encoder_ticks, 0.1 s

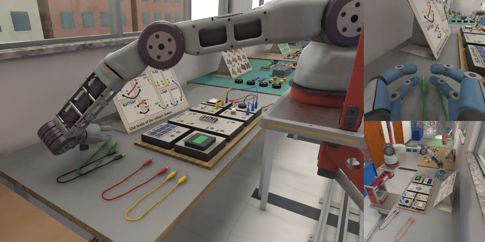R joints -35 92 43 -66 85 -134, 851 192 56, 33 -87 -35, -93 -36 1, 22, tips 18 -20 130, 18 18 128, -18 18 147, -18 -18 147. Torso joints 561. Base. Camera 128 772 451, 51 -78 -37, -84 -54 -1
1648,3096,2542,1302,3012,527,22,18,-20,130,18,18,128,-18,18,147,-18,-18,147,561,0,0,2048

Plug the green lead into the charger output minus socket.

1648,3098,2540,1302,3011,527,22,18,-20,130,18,17,128,-18,18,147,-18,-19,146,561,0,0,2048
